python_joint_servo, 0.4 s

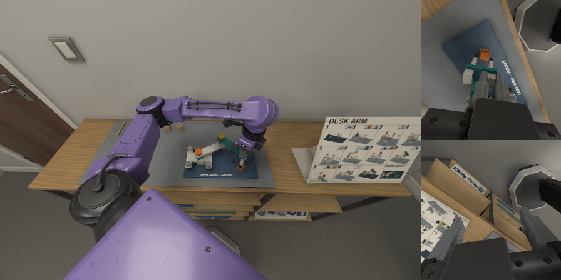R joints 161 73 45 116 69 131 -93, 391 -335 301, 0 0 -100, -99 10 0, 94. L joints 84 38 104 113 -46 -127 24, 431 94 160, 0 0 -100, -100 9 0, 13. Torso joints 708. Base. Head 34 52. Camera 113 42 618, 52 34 -78, 56 -83 0
right.servo_j([2.809, 1.272, 0.785, 2.032, 1.197, 2.287, -1.617])
right.gripper.move(0.094)
left.servo_j([1.458, 0.666, 1.817, 1.980, -0.799, -2.210, 0.424])
left.gripper.move(0.013)
torso.move(0.708)
base.move(0.000, 0.000, 0.000)
head.move(0.589, 0.901)

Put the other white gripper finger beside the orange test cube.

left.servo_j([1.456, 0.665, 1.817, 1.980, -0.804, -2.207, 0.423])
left.gripper.move(0.027)
